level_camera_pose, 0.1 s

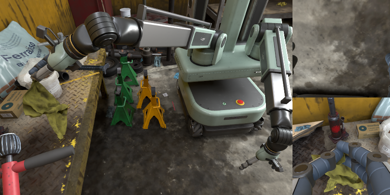R -323 276 408, -87 49 2, 4 2 100, 0, tips 0 -6 146, 12 1 147, -12 5 148. L 499 828 389, 0 100 0, -100 0 -8, 126, tips 0 75 145, 12 -74 147, -12 -74 147. Camera 1024, -3 68 73, 100 4 0
R419569352413549502504502600000t500500500i500500500m500500500 L625707347500600500400500492126t500500500i500500500m500500500

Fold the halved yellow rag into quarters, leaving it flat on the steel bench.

R420566351411546502505505600000t500510495i500494497m500491496
